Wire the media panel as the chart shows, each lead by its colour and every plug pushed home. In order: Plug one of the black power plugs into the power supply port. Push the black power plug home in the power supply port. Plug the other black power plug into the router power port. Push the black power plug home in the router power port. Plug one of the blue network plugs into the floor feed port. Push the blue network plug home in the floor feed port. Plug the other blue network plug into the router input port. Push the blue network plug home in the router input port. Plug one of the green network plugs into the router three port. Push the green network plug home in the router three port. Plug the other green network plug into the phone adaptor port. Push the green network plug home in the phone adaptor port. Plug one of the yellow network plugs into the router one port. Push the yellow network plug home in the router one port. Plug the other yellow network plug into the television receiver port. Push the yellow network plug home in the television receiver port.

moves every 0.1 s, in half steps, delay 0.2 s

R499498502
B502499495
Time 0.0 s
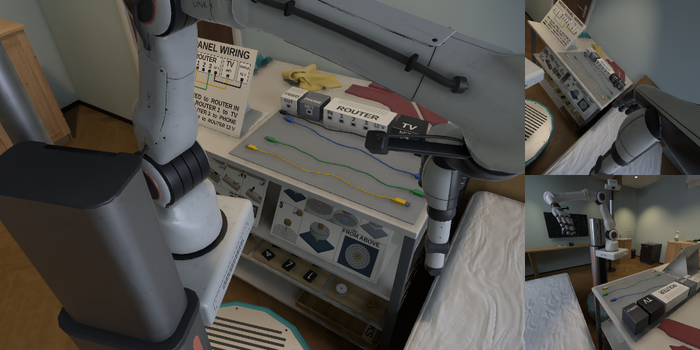C540 R549604348500600501527499596136t521485675i530648677m506649678r482650673l460647646e466529379

B506496482
R499500504 B511493465
B516489450
B520487441
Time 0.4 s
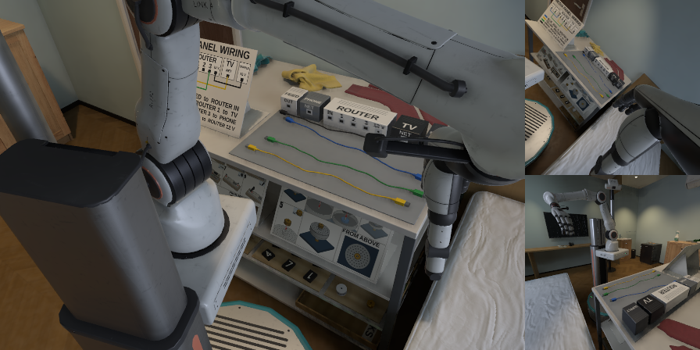C540 R549604343500600501533499595136t521485675i530648677m506649678r482650673l460647646e468529379

B521486436
B520487437
B517488444
B514491456
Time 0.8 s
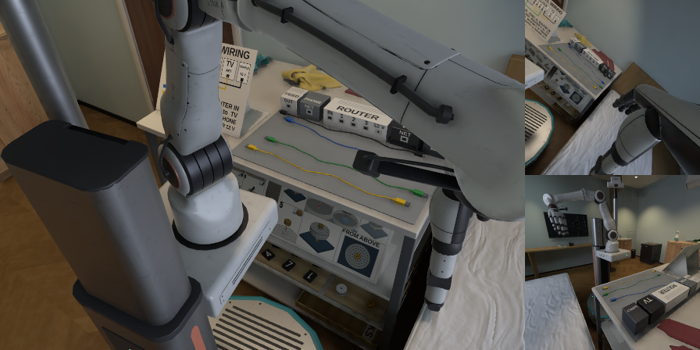C540 R548604329500600502552499586136t521484675i530648677m506649678r482650673l460647646e475529380

B509494472
B504498488
hold
hold
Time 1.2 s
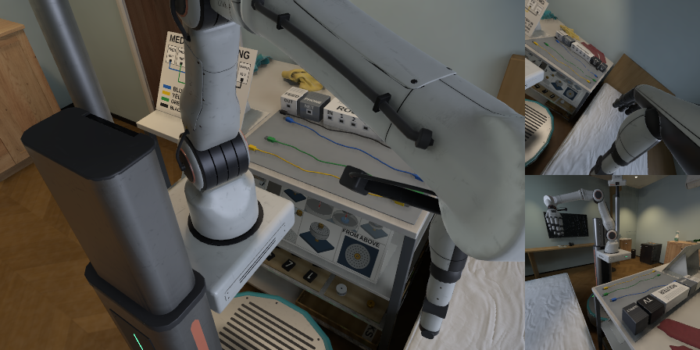C540 R547604324500600502557499582136t521484675i530648677m506649678r482650673l460647646e479529380

hold
hold
E503499
E521495
E549489
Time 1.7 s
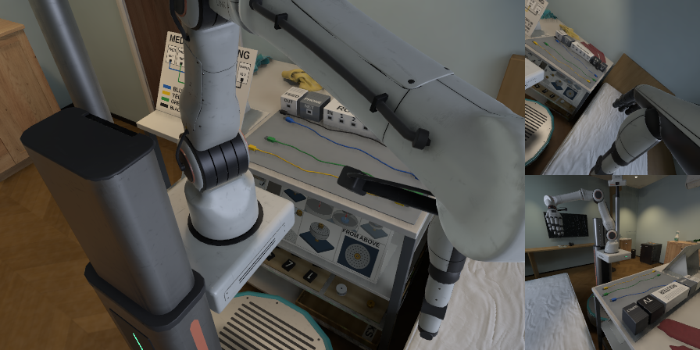C540 R547604324500600502557499582136t521484675i530648677m506649678r482650673l460647646e479529380

E574484
E583482
E568486
hold
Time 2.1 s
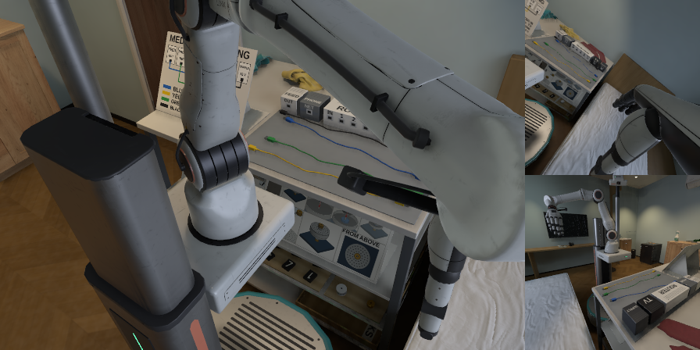C540 R547604324500600501557499582136t521484675i530648677m506649678r482650673l460647646e479529381

hold
hold
hold
hold
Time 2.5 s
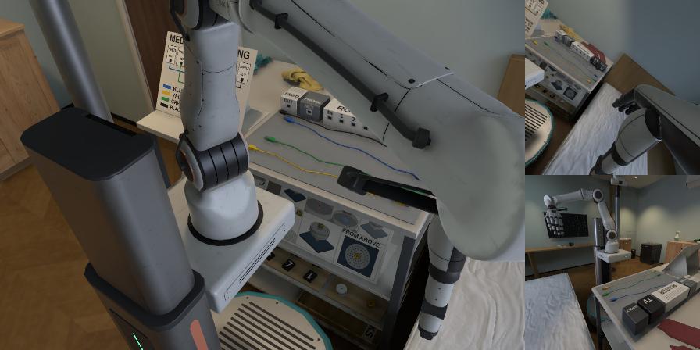C540 R547604324500600501557499582136t521484675i530648677m506649678r482650673l460647646e479529381

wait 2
Rm500499500
Ri498500500m500483501r500491501l500499501
Ri495500500m501439481r500454496l502475509
Ri493500499m502420447r502415462l507431500
Ri494500499m503442437r503427433l510414462
Rm502478457r503464432l506444435
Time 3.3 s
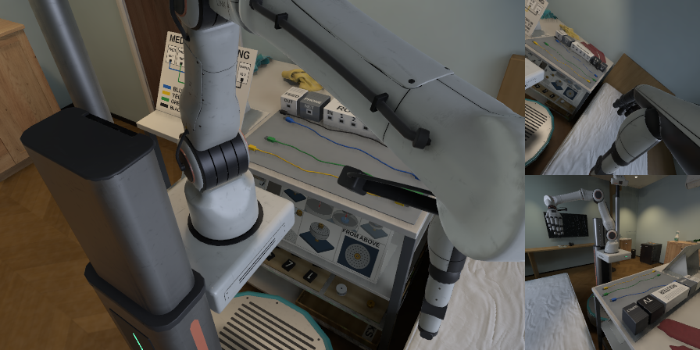C540 R547604324500600501557499582119t521484675i526648677m506601667r482614671l461629653e479529381

Rm501495483r501493463l502483445
Rm500499491r501499488l501500479
Rr500500497l501500497
Rr500500498l501500497
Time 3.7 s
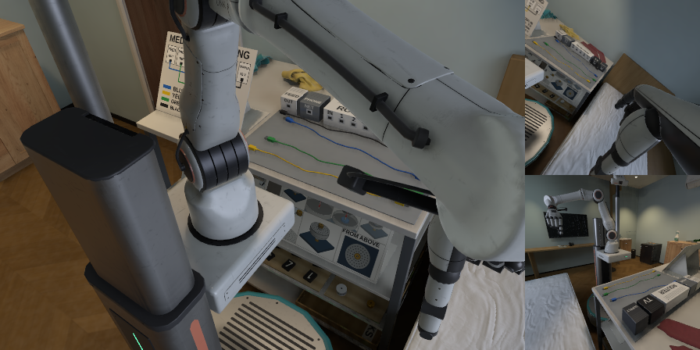C540 R547604324500600501557499582099t521484675i522648676m509562611r486557597l469555589e479529381

Rm500500499l500501496
Rr500500499l501500497
Rl500500498
Rl500500499
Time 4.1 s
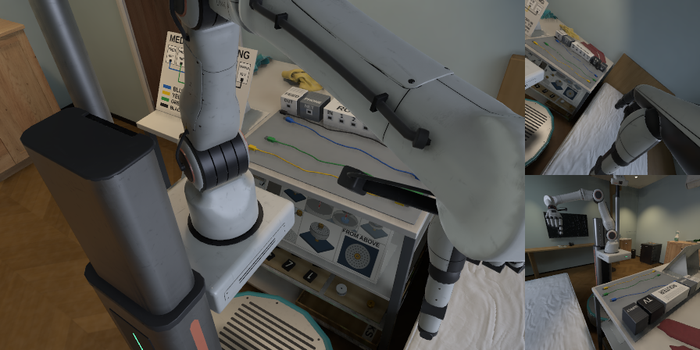C540 R547604324500600501557499582099t521484675i522648676m509562606r486557594l470555585e479529381

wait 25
R508500515t500503501i500490502
R519500530t500508501i500485502
R531502547t500511501i500483501
R539504562t500511500i500487500
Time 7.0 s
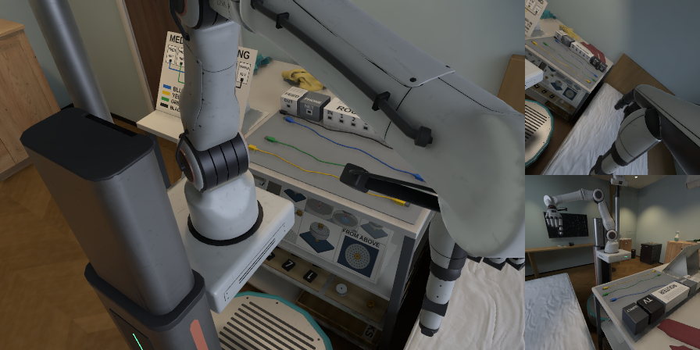C540 R549604327500600502557499582090t522488676i522638678m509562606r486557594l469555585e479529382

R542508576t500512500i500487500
R544514586499502499500t500513500i500487500
R544516591t500513500i500487500
R545518594t500512500i500488500
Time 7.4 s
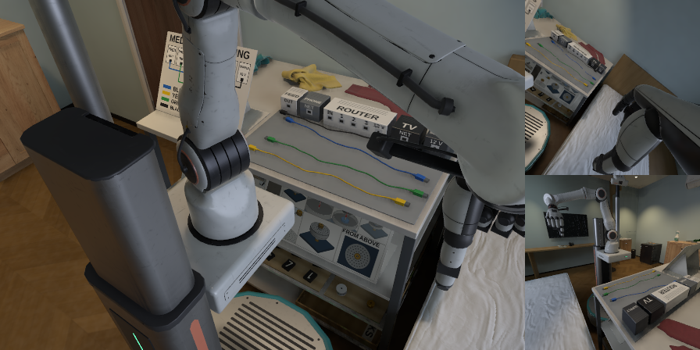C540 R558607342499600501558500582065t522504677i522619678m509562606r486557594l469555585e477527389

R543516593503502497500t500511500i500488500
R542516591t500511500i500488500
R539518591t500511500i500489500
R536522589t500510500i500496500
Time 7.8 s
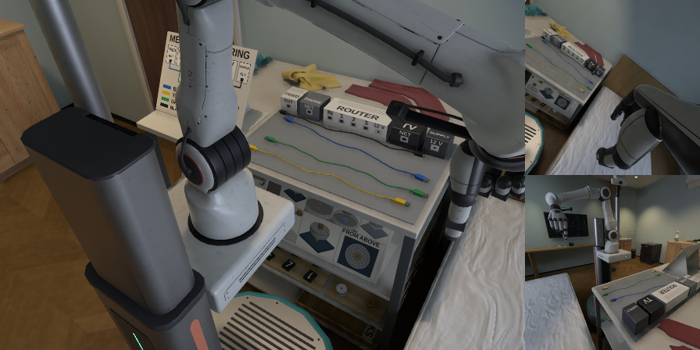C540 R568611362499600501559500581042t522519677i522604678m509562606r486557594l469555585e475526395

R536526586500502497500t500510500i500496500
R535528583t500511500i500496500
R530526581t500502499i500496499
R525528582t501512498i501485497m500500497r500501497l501501497
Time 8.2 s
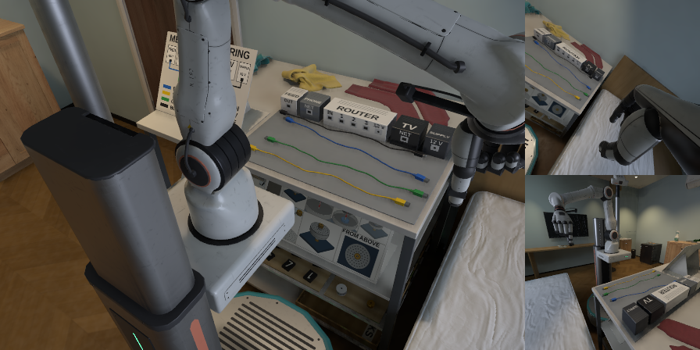C540 R576616380498600500559501581025t522533677i522597678m509562606r486557594l469555585e474525399

R525528582501502496500t500503500i499499500m500501500r500501500l501500500
R525528582m500500501r500500501
R524528578501504496500t500503500i500498500m500500501r500500501l500500501
R522530574501506496500t499499500i499502500m500500501
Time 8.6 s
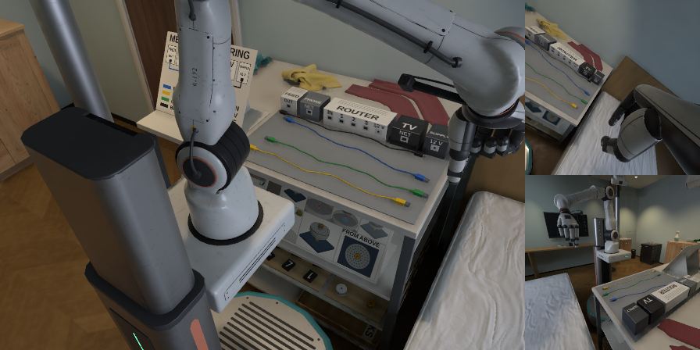C540 R582623398499600500560501580018t522538676i522593678m509562605r486557593l470555584e475525401

R520534577503508497500
R517534580503508497500
R513534579501508496500
R508534580501510496500
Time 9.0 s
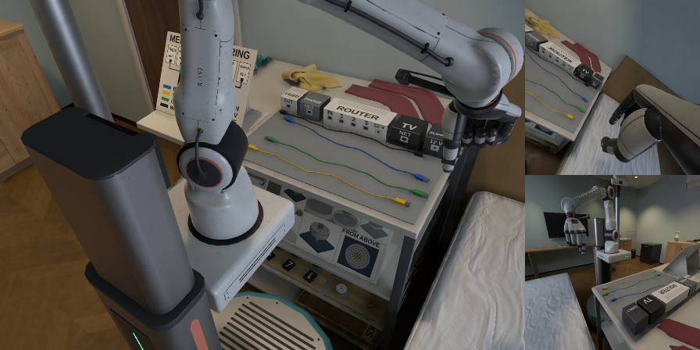C540 R587631417499600501565500576019t521538676i521594678m509562606r486557593l470556584e477525402

R504538582500510497500
R503540586500510497500i500501500m499500499
R500542586503510497500
R499544585503510497500
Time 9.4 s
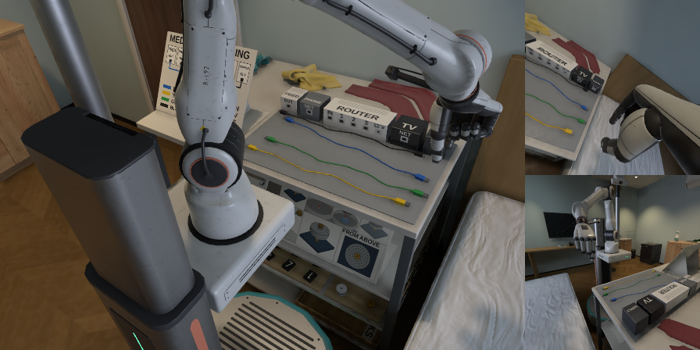C540 R588639433499600500569501572019t521538676i521594678m509562606r486557593l470556584e479526405

R496546585503508497500i500501500
R493548588501508496500
R490550585500510497500i501500500
R486552584501510499500
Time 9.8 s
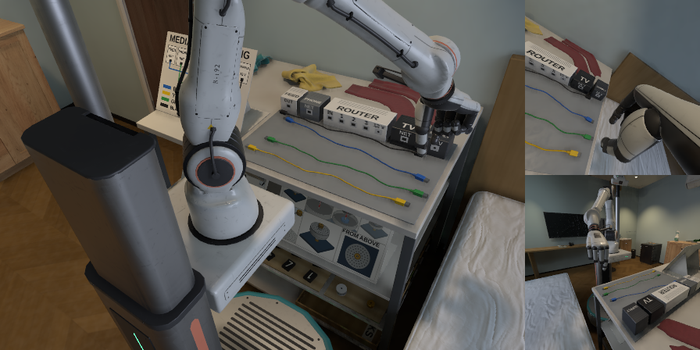C540 R587650454500600500575500566020t521537676i522595678m508562605r486557593l470556584e483527408

R486552581503510497500
R486550579503510497500m499500500
R483548576501508499500
R482542567501506499500
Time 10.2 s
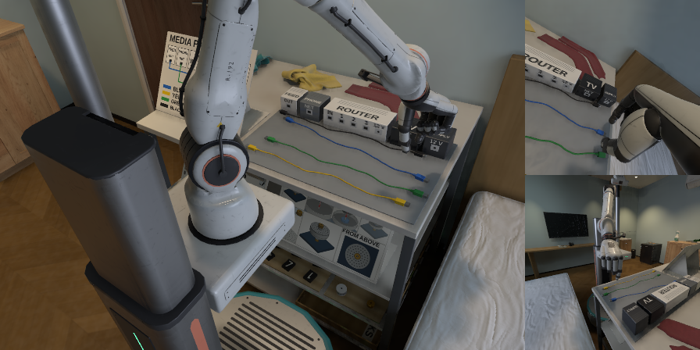C540 R585663471499600500580500560020t521537676i523594678m508562605r486557593l470556584e490529415

R483532555501506499500
R486520539m499499500
R494506522501502499500
R498498509
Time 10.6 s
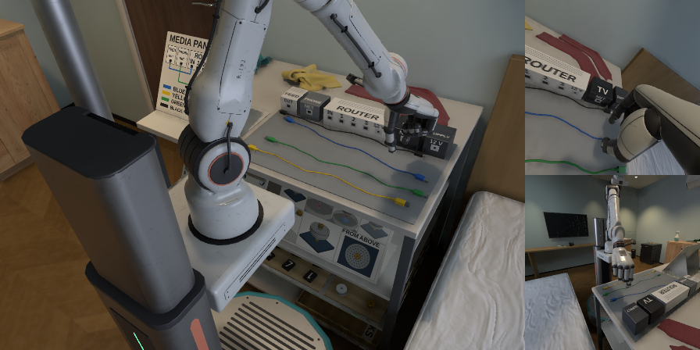C540 R582669481500600500582500558020t521537676i523594678m507562606r486557593l470556584e495532422

Ri500501500
hold
Ri501501500m499500500
R499498499
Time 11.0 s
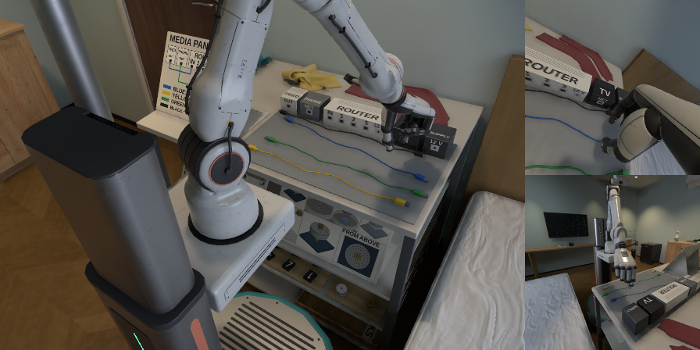C540 R581670482500600501582499558019t521537676i524595678m507562606r486557593l470556584e495532422

R500498500501502501500t500504500i500498500
R500498500503504506500t500510501i500492501
R503500497506504514500t500510500
R503502497507506522500t500511500i501490500
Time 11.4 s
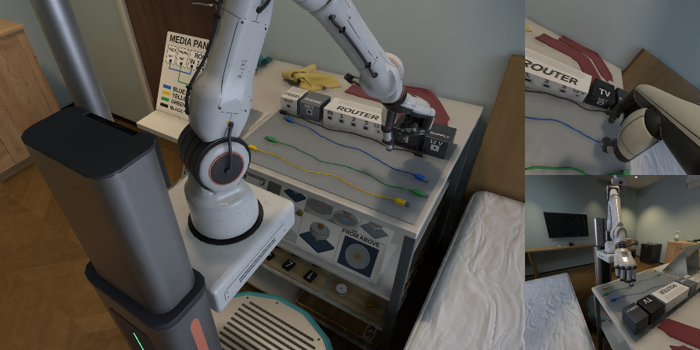C540 R581669482498600502583500556014t521542677i525593678m506561605r486557593l470556584e495532422

R506502500507510525500t500504500m499500500
R507502501507512528500t500503500i501494499
R506502505506514529500t500502499
R508504510501518528500t501513496i502488496m500500497r500500498l501500498
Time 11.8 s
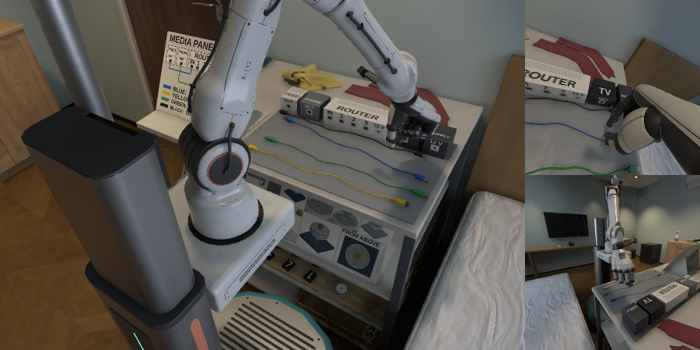C540 R582670483477597509585515550000t521551677i526582678m505561605r486557593l470556584e501534423

R506506511497522524500t500499500i500501500m500501500r500500501l501500500
R505506512493524520500t501507498i501494498m500500498r500500499l500500499
R504504514490524518500t502516494i502485494m500500496r500500496l500500497
R505504515488526516500t503524491i504477490l501500496
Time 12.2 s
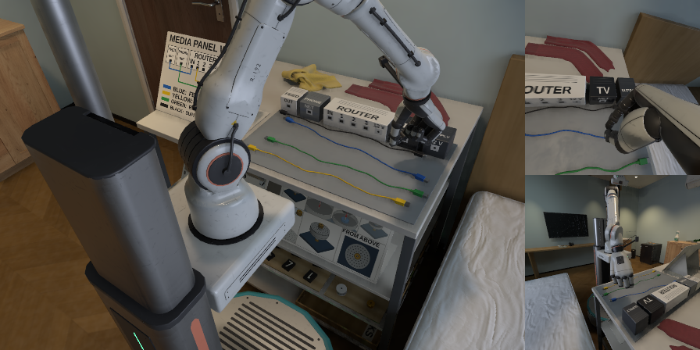C540 R583672486462592511588533534000t522558674i528575676m505562603r486557592l470556583e507538426

R505504515486528512500t499494503i497507503m501500503r500500503l500499502
R504504517485528508500t499492503i490511503r500500504
R501504517483528504500t501491503i490510503m502500500r500501500l500500501
R500504518483530498500t500495501i496503501m501500501r500500501l501500501
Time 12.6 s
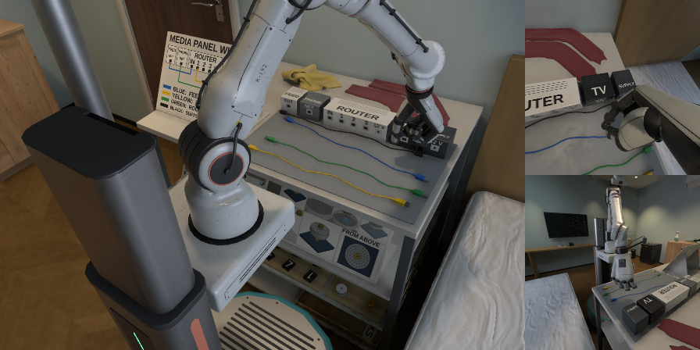C540 R584673489456589511589542514000t521558675i530578678m506562604r486557593l469555584e510542430

R501502520485530492500m501500502
R500504521485528489500i498500500
R498506520487528488500
R497506519489528485500i498500500m501500500
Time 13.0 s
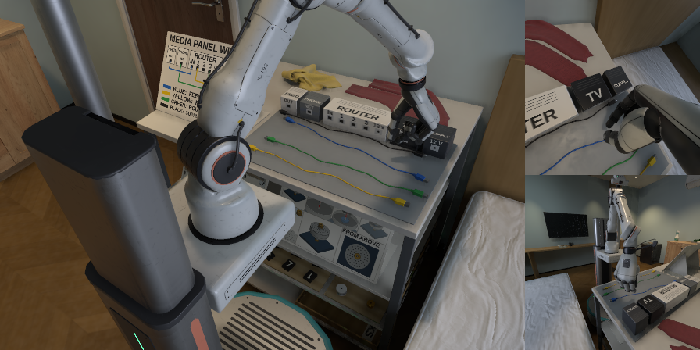C540 R585674493462592511591539488000t521553676i526581678m507562606r486557594l470555584e509543436

R495502517493526481500i499500500
R495504517495524479500i499500500
R495504517496524478500
R495508517499526475500
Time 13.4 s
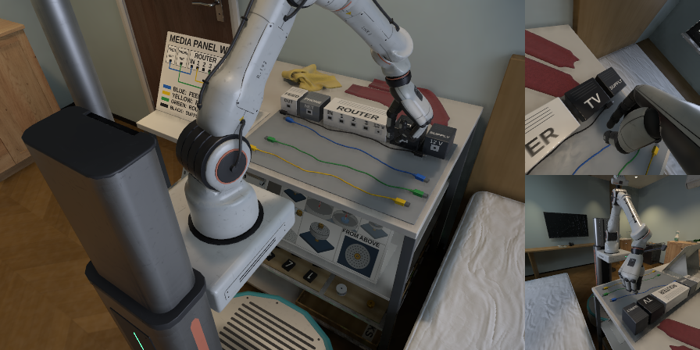C540 R586676497479597512591524465000t521553676i524580678m508562606r486557594l470555585e506544441

R494508519502524474500i499500500
R492510517504520474500
R494508516507518474500
R494506513509516475500
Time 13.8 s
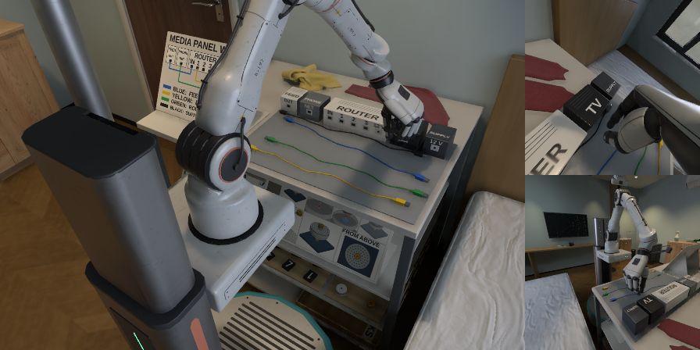C540 R586677501497599515587510452000t521553676i523581678m508562606r486557594l470555585e502544445

R495504512507514480500
R496504510505510486500
R497502506504506490500
hold
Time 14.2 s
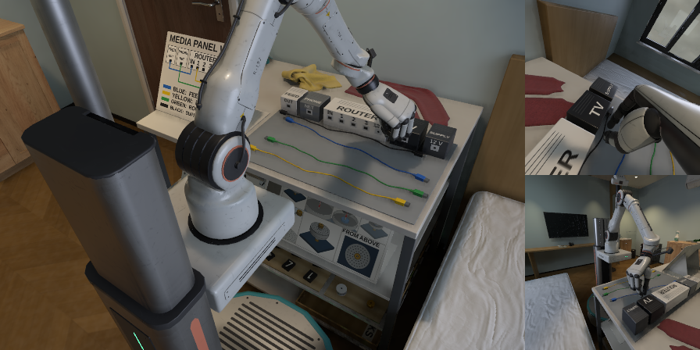C540 R586678504515597520582499443000t521553676i523581678m508562606r486557594l470555585e500545449

hold
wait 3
R498496496
hold
hold
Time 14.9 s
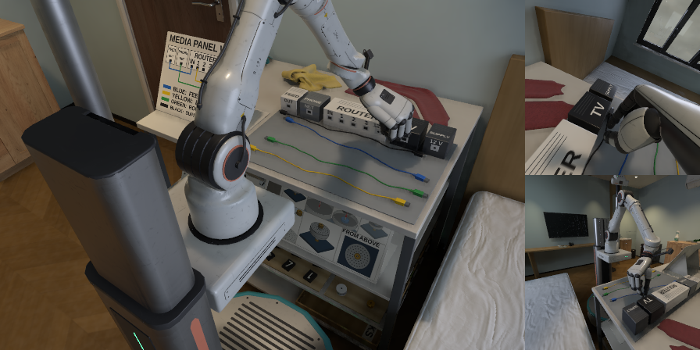C540 R586678504516596521582499442000t521553676i523581678m508562606r486557594l470555585e500545449

hold
R503506500
R504512501
R506520503
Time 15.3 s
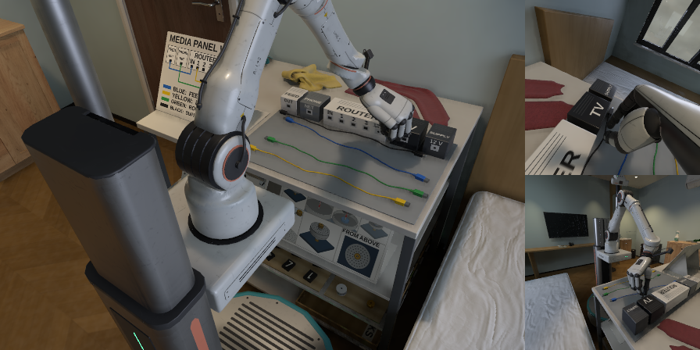C540 R586679504516596521582499442000t521553676i523581678m508562606r486557594l470555585e500546449

R506526505
R504530504
R503526503500498500500
R503522500
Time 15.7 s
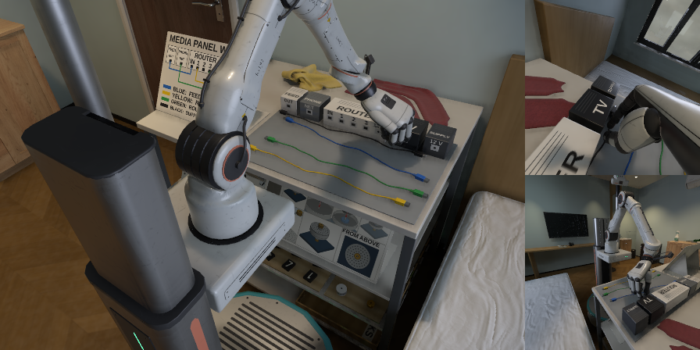C540 R588685505516597521582499442000t521553676i523581678m508562606r486557594l470555585e503549452

R501516499
hold
hold
R499502499t501500500
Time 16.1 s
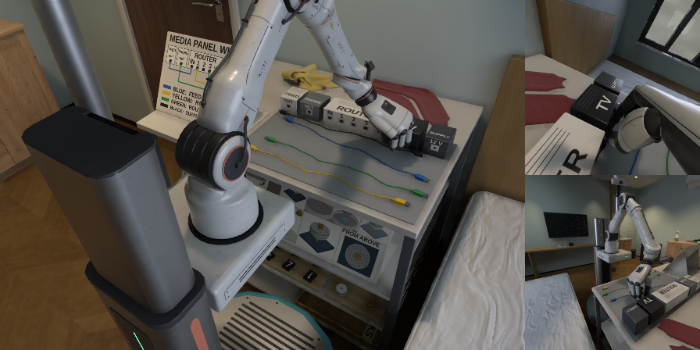C540 R588688505516597521582499443000t521553676i523581678m508562606r486557594l470555585e504551454

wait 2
R499504499
R499508499t501499501
R499512499
R499514499
hold
R500514497
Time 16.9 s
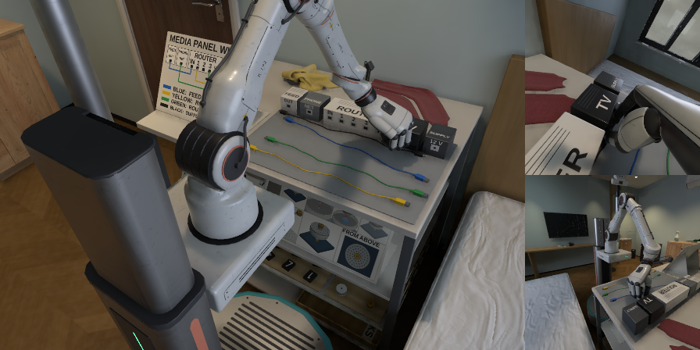C540 R588688505515597521582499443000t521554676i523581678m508562606r486557594l470555585e504551454

Rt501497501
hold
Rt501497501
R500508497
R498502496t501496501
R495502490
R493502483
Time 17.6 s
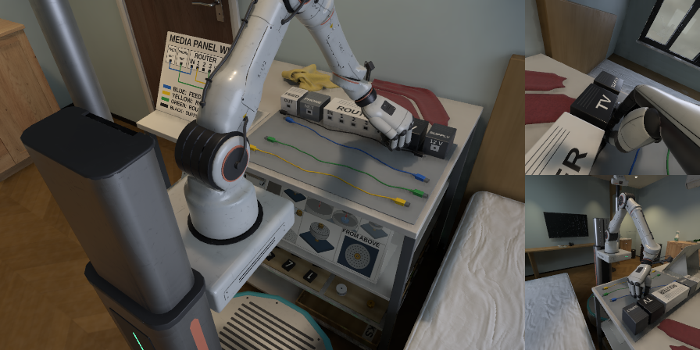C540 R588688505515597521582500443000t522554677i523581678m508562606r486557594l470555585e504551453

R490502475
R487502470t497498500
R485502465t496499500
R485502465t495499500
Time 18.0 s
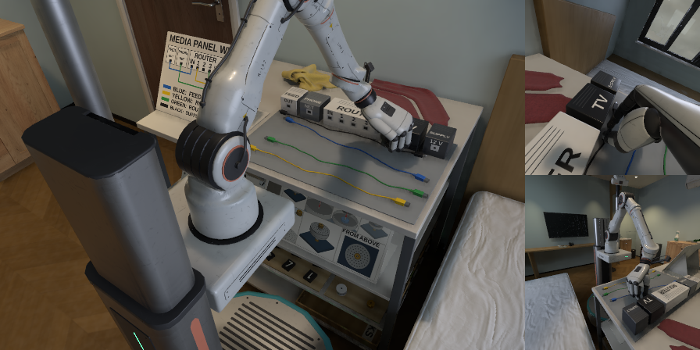C540 R587688502516597521582499443000t525552677i523580678m508562606r486557594l470555585e503549451

R485502463
R484502458t496500500
R484502458t496500500
R485502463
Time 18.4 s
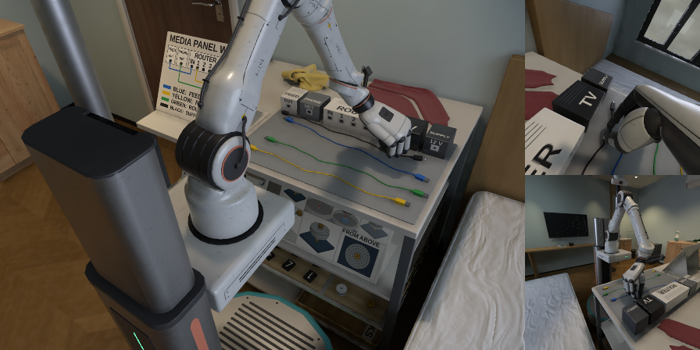C540 R584688495516596521582499443000t522552677i523580678m508562606r486557594l470555585e502546448

R490502472
R492498482t497500500
R497486492
R501474499499502499500
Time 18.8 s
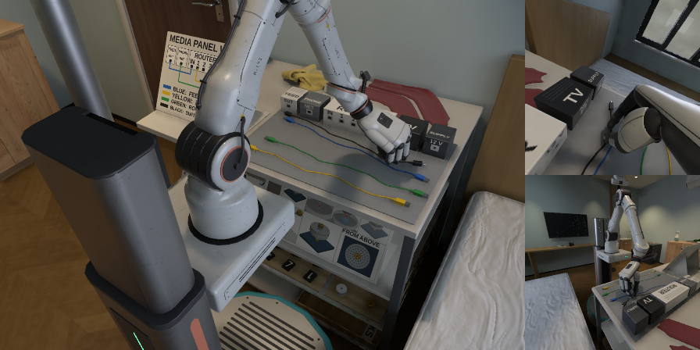C540 R581688488516597521582499443000t520552677i523580678m508562606r486557594l470555585e501544445

R503472503500510500500t502501500
R503476503501518499500
R506480503501522499500
R508484500501522499500t501500500
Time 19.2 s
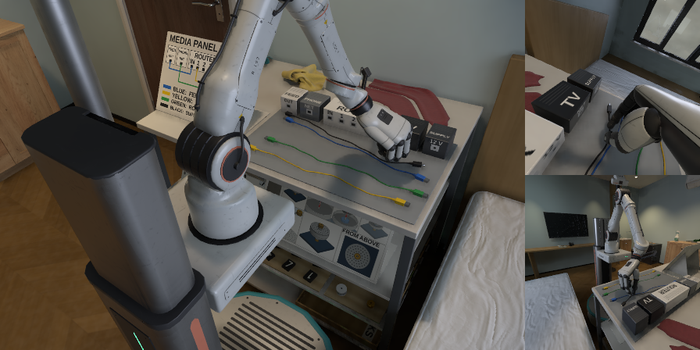C540 R582683488517596520579499439000t520552677i523580678m508562606r486557594l470555585e499542444

R510486501501520499500
R508488500501520499500
R510492498501520499500
R511494497501518499500
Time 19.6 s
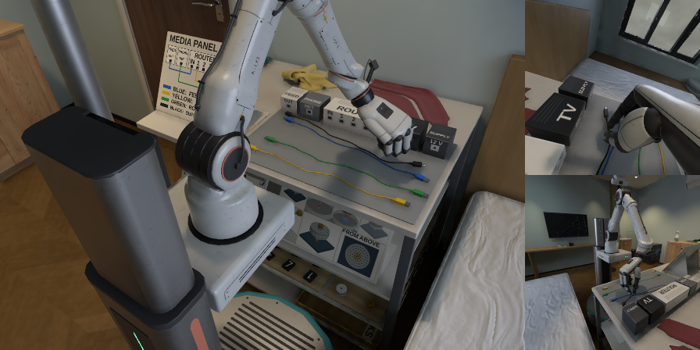C540 R584680488522596518566499425000t521553677i523580678m508562606r486557594l470555585e499543446

R511496497501514499500
R507498495501510499500
R504500496
R500500497500502500500
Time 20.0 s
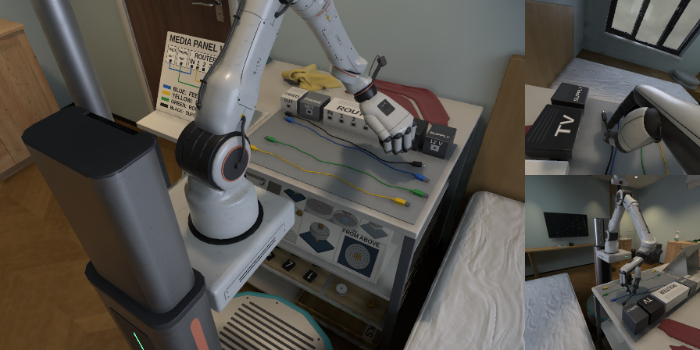C540 R586679488525596516558499419000t521553677i523580678m508562606r486557594l470555585e501545448

hold
hold
R504498496500506500500t500495500i499505500
R510496492500512500500t500491500i498509500
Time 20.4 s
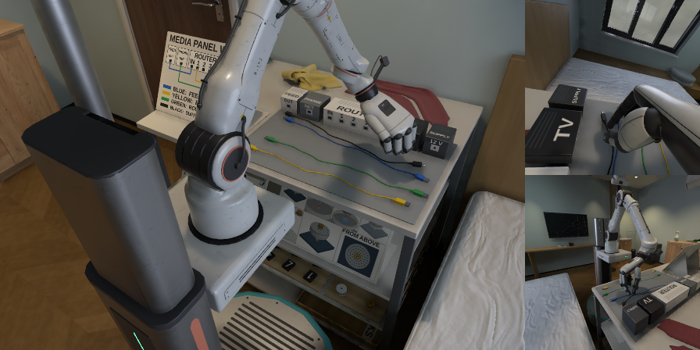C540 R587679488525595516557499418000t521553677i523580678m508562606r486557594l470555585e501545448

R515498489499520499500i499508500
R518500489500526497500
R522502490501530499500
R523500489501534499500
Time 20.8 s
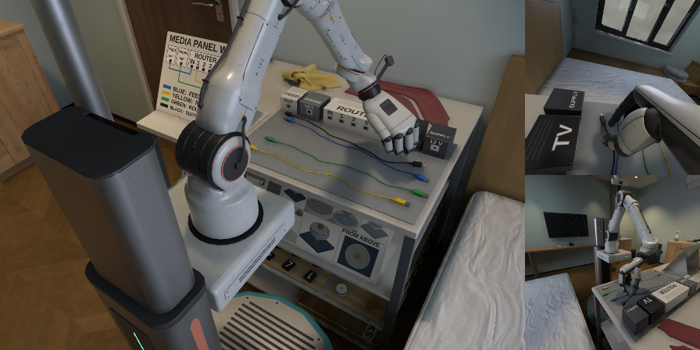C540 R589679486527595512547498412009t521544677i522587678m509562606r486557594l470555585e504548450

R522500488500534497500
R518500489500534497500
R515500489500536500500
R512500492500536500500
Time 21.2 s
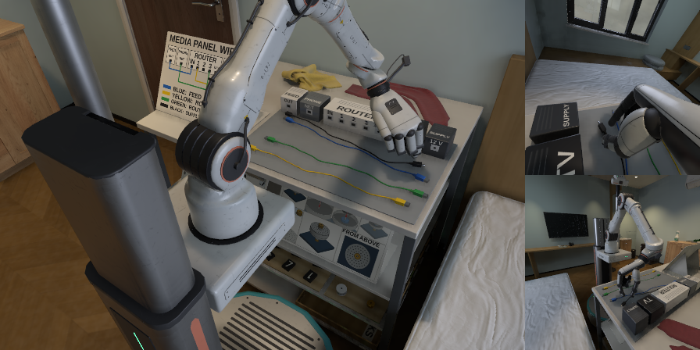C540 R595679483531595504520498402010t521544677i522588678m509562606r486557594l470555585e509555454

R511500494500534497500
R508502497500534497500i500501500
R504504498500534497500
R503506500500534497500
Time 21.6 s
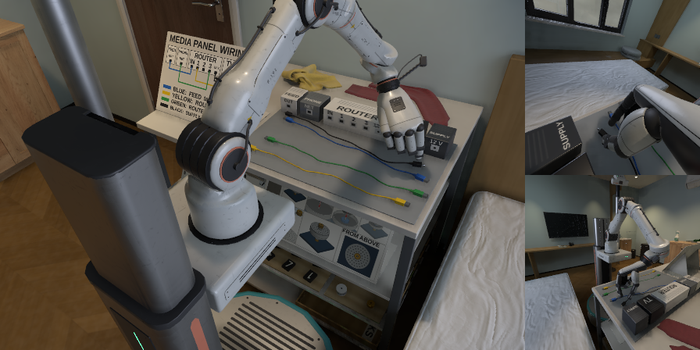C540 R597679481532595496492498400010t521544677i522588678m509562606r486557594l470555585e515563457

R500512500501530499500
R500518500501528499500
R500518500500522497500
R500512500499514499500i500501500m499500500
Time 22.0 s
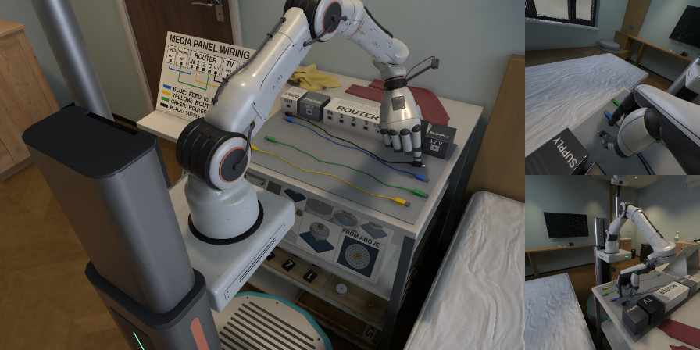C540 R597682481532594488468498405010t521544677i522588678m509562606r486557594l470555585e520571460

R500506497500506500500
hold
hold
hold
